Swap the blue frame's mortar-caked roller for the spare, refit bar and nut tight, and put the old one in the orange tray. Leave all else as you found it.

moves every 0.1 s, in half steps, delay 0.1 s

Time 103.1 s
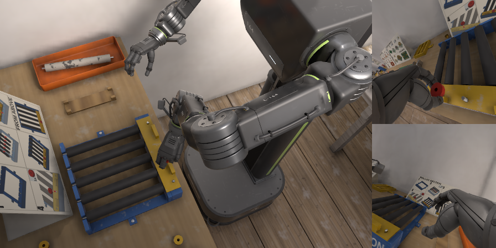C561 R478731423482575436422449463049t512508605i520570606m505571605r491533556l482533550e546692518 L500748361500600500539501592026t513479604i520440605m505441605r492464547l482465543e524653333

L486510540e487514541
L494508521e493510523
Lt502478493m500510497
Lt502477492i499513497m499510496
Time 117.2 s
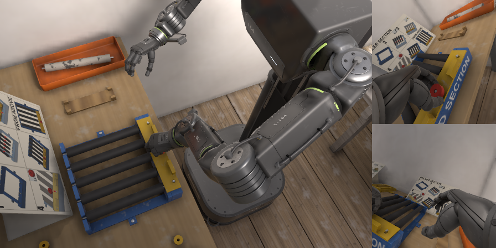C561 R478731422481575436423449463049t512508605i520570606m505571605r491533556l482533550e546693518 L497756368500600500596500473026t513480604i520441605m504442605r492466548l482466544e539658311

L503500500500640500500t501481495i499508498m501506498r499499499
L503498500500638500500t501479494m500506498
L503498500500638500500t502475492i498510498m500508497e474500534
L503498500502640499500t502470489i498512497m500510496r500499499e479530535
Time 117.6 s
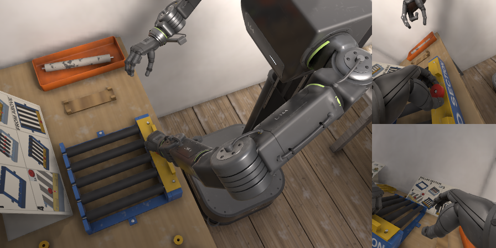C561 R478731422482575436423449463049t512508605i520570606m505571605r491533556l482533550e546692518 L497756368499600500547500412026t513481604i521442605m505442604r491465547l482465543e535653314

L503498500500640500500t502468488i498513496m500511496e485556535
L503500500499638498500t502469488e485570545
L503500500497638500500t502470489i498512496m500510496e481576559
L503500497497638500500t501473491i498511497m500509497
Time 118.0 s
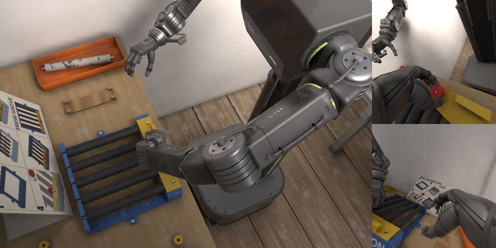C561 R478731422482575436422449463049t512508605i520570606m505571605r491533556l482533550e546692518 L497756368499600501468501405025t513480604i521442605m505442604r491464547l482465543e533663321

L504500499497638500500t501475492i498510497m500508497
L503500500499636498500t501477493i498509498
L503500500499638498500t502479494m500508498e460502610
L503500500499638498500t501480494i498509498e460480612
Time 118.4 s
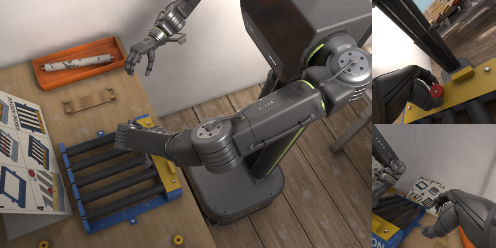C561 R478731423482575436422449463049t512508605i520570606m505571605r491533556l482533550e546693518 L497756368500600501410500456026t513480604i521442605m505442605r491464547l482465543e526668337

L503498500497638500500m500507498
L503498500497638500500
L504498499497638500500t501478493i498510497m500509497
L504500499499640498500t501476492i498511497e491478528
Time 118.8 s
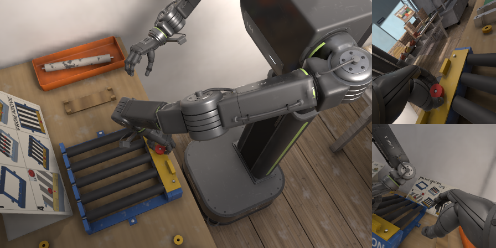C561 R478731423482575436422449463049t512508605i520570606m505571605r491533556l482533550e546693518 L497756368500600500406500534026t513480604i520441605m505441605r491464547l482465543e521662350

L503500497499640498500t501474491i498512497m500510496e497484503
L504500499500640500500t502473491m500511496e500494482
L503500497500638500500t502473490e505496465
L504500499500638500500t501473491e509500454
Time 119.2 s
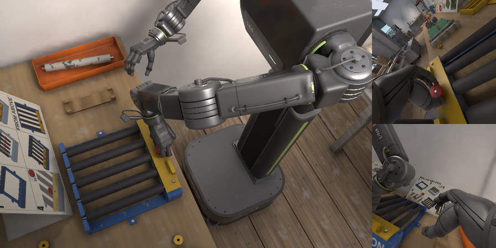C561 R478731423482575436422449463049t512508605i520570606m505571605r491533556l482533550e546693518 L497756368500600500460500592026t513480604i520442605m504442604r491464547l482465543e521660348

L503500497500638500500t501475492i498511497m501509497e517506435
L503500500501638502500e520502427
L503498500501638502500t500477492i498509497m501508497
L503500500501632502500t500478493m500507497e518480436
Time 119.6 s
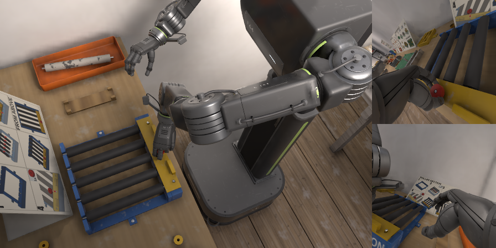C561 R478731423482575436423449463049t512508605i520570606m505571605r491533556l482533550e546693518 L497756368501600500538500592026t513481604i520442605m505442604r491464547l482465543e524660338

L504500499500594500500t500479494i499508498m500507498
L504498499500552500500t500477493i499509498m500508497
Lt500475491i499511497m500510496
hold
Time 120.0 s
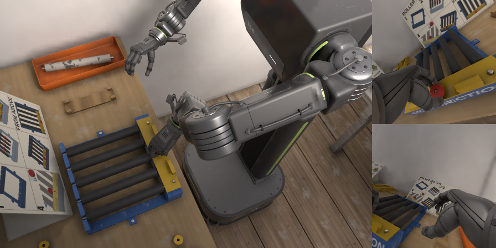C561 R478731422482575436422449463049t512508605i520570606m505571605r491533556l482533550e546693518 L497756368501600500578500562026t513480604i520441605m505441605r491464547l482465543e525657332

Li498512497
Lt501474491i498513497m501511496
Lt500486497i499506499m500506499
Lt500501500i500500499m499500500
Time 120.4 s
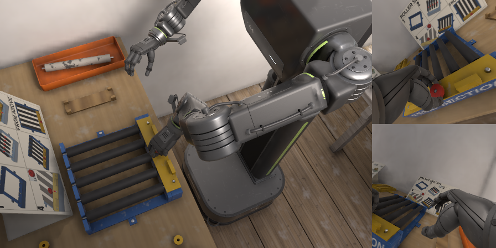C561 R478731422482575436422449463049t512508605i520570606m505571605r491533556l482533550e546692518 L497756368500600500579500561026t513480604i521441605m505441604r491464547l482465543e525657332

Li500499500m499499500
Lt500501500i500498500m500498500
Lt500501500i500498500m500498500
Lt500502500i500497500m500497500
Lt500508500i500493500m501493500r500500502l500500502
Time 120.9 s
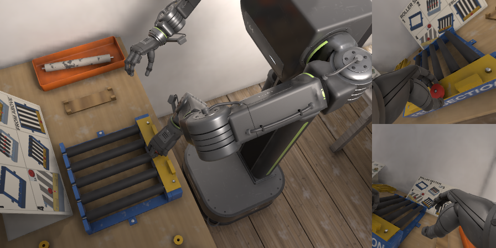C561 R478731422482575436422449463049t512508605i520570606m505571605r491533556l482533550e546693518 L497756368500600500579500561031t513483604i521439605m504439605r491464547l482465543e525657332

Lt500507500i499495500m501495500r500501503l500501503
Lt500504500r500502506l500502505
Lt500501500i499499500m500499500
Lm500499500r500500503l500500502
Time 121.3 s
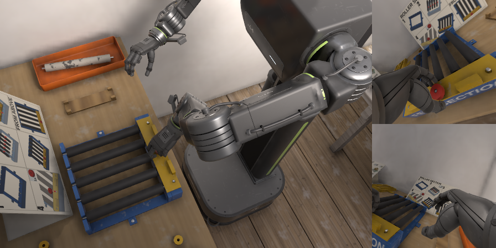C561 R478731422482575436422449463049t512508605i520570606m505571605r491533556l482533550e546692518 L497756368500600500579500561043t513489604i520433605m505433605r492466552l482467547e525657332

Lr500500502l501500501
L502500499500476500500r500500502l501500501
L502500499498432501500
L502500499500394500500l500500501e490530544
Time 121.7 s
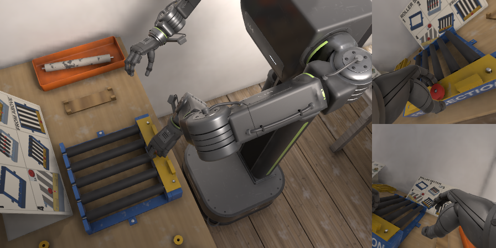C561 R478731422482575436422449463049t512508605i520570606m505571605r491533556l482533550e546692518 L497756367500600500575500567044t513489605i520433605m505432605r492466554l482467549e525659333

L503500500500372500500r500500501l500500501e480514568
L503498500500364500500e474496583
L504498502498362501500e479494576
L503496503498362501500e485500567
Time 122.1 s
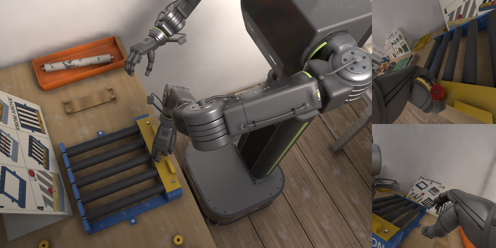C561 R478731423482575436422449463049t512508605i520570606m505571605r491533556l482533550e546692518 L497757367500600501512499599044t513489605i520433605m505432605r492466555l482467550e522660344

L501496502500362500500e490504552
L503496500500362500500e495506538
L502496499500362500500e499510521
L501498502500364500500
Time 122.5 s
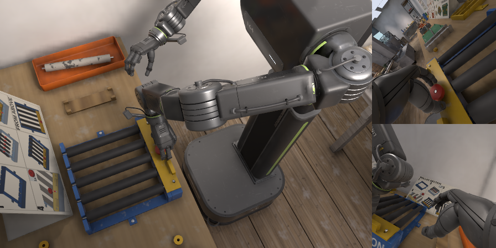C561 R478731422482575436422449463049t512508605i520570606m505571605r491533556l482533550e546693518 L497757368500600500436500577044t513489605i520433605m505433605r492466556l482467550e521661351

L500498500500364500500e511528476
L502500499500364500500
L502498496501362502500e525536423
L503498497501362502500
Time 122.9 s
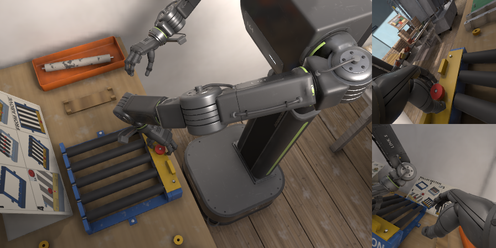C561 R478731422482575436422449463049t512508605i520570606m505571605r491533556l482533550e546692518 L497756368500600499400500508044t513489605i520433605m505432605r492466556l482467550e523665345

L502498496503362500500e544524392
L502498496502362499500
L502498496503362500500e560512384
L502498499501362502500
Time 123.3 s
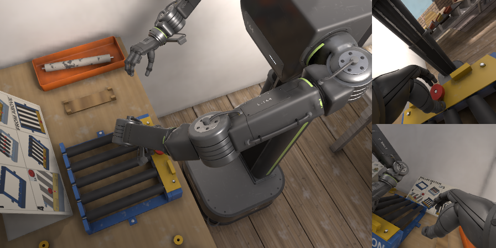C561 R478731422482575436423449463049t512508605i520570606m505571605r491533556l482533550e546692518 L497757368500600499425500434044t513489605i520433605m505432605r492466556l482467550e531668327

L502498499501362502500
L502496499501362502500
L503496497501360502500
L504496499504378502500
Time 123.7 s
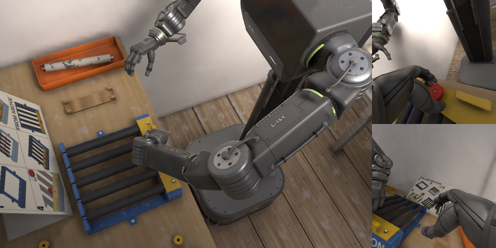C561 R478731422482575436423449463049t512508605i520570606m505571605r491533556l482533550e546692518 L497757368501600498496498400044t513489605i520433605m505433605r492466556l482467550e540664312

L503496500504406502500
L503496500504434502500
L503496500501448502500
L503496500501454502500e473460524
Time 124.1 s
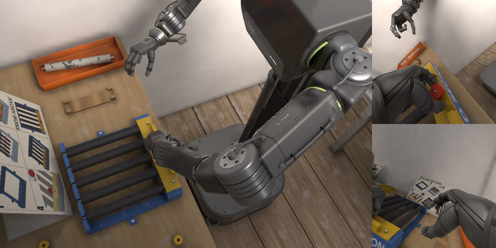C561 R478731422482575436422449463049t512508605i520570606m505571605r491533556l482533550e546693518 L497756368501600500548500412044t513489605i520433605m505432605r492466556l482467550e537654313

L502498499500456503500e484476515
L502500499498442501500e493494508
L500500497498414501500e501512502
L503500497500386500500e520544484
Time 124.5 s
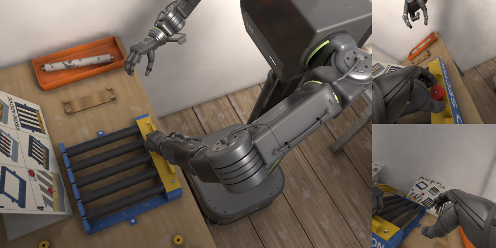C561 R478731422482575436422449463049t512508605i520570606m505571605r491533556l482533550e546692518 L496756368499600501573501431044t513489605i520433605m505432605r492466556l482467550e535652315

L505502496499370498500e543590473
L509502495499364498500e549616481
L509502492497364497500e533614509
L508500494499364498500e510598538
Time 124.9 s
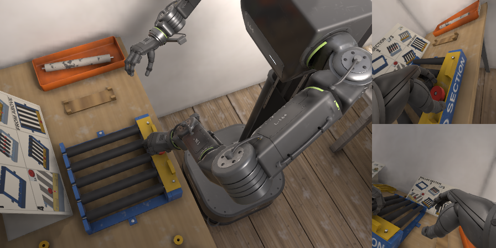C561 R478731422482575436422449463049t512508605i520570606m505571605r491533556l482533550e546692518 L496756368500600500600500498044t513489605i520433605m505432605r492466556l482467550e541667312

L504500502500368500500e458538575
L504500505500370500500e407462617
L500498503498370501500e389418642
L496494498495378504500e409422636
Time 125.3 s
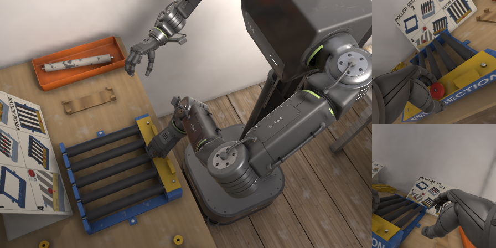C561 R478731422481575436422449463049t512508605i520570606m505571605r491533556l482533550e546692518 L498757368502600502573498568044t513489605i520433605m505432605r492466556l482467550e530667328

L496492498495414504500
hold
hold
hold
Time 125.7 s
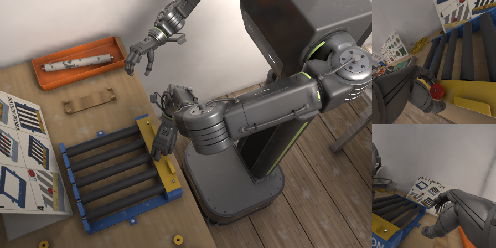C561 R478731423482575436422449463049t512508605i520570606m505571605r491533556l482533550e546693518 L497756368500600500535500594044t513489605i520433605m505432605r492466556l482467550e524662338

hold
hold
hold
Lt500496500i500504500m500503500
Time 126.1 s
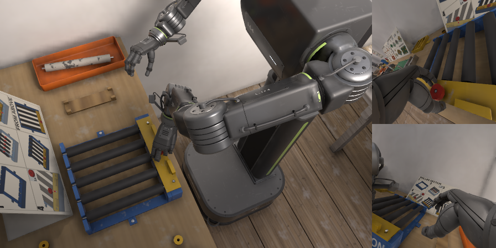C561 R478731422482575436422449463049t512508605i520570606m505571605r491533556l482533550e546693518 L497756368500600500534500594044t513489605i520433605m505432605r492466556l482467550e524662338

Lt500490500i500509500m500509500
Lt500497500i500501500m500501500
Lt501485497i500507499m500507499r500500499l500500499
Lt503470489i499515496m500514495r500500497l500500498
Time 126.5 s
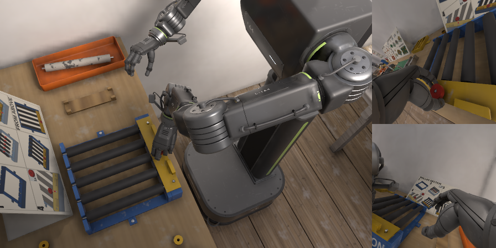C561 R478731422482575436422449463049t512508605i520570606m505571605r491533556l482533550e546693518 L497756368500600500535500594033t513483605i520438605m505437605r492466556l482467550e524662338

Lt505458480i498523493m499521492l501500498
Ll501500498
Lt506460479i497522492m500520492r500500498l501499498
Lt506461480i497521493m501518492r500500498
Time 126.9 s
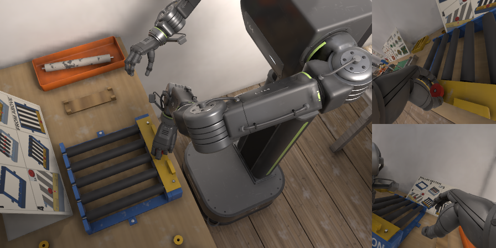C561 R478731423482575436422449463049t512508605i520570606m505571605r491533556l482533550e546693518 L497756368500600500535500594025t512479604i521441605m504441604r492466552l483467547e524662339

Lt505465483i497518494m501516494r500500498l500500498
Lt504469487i497516496m500514495r500500498l500500498
Lt503473490i497513496m500512496r500500498
L502498499500514500500t503477492i497512497m500510497r500500498l500500498
L500500497500554500500t502480493i497511497m500509497r500499498l500499498e505488478
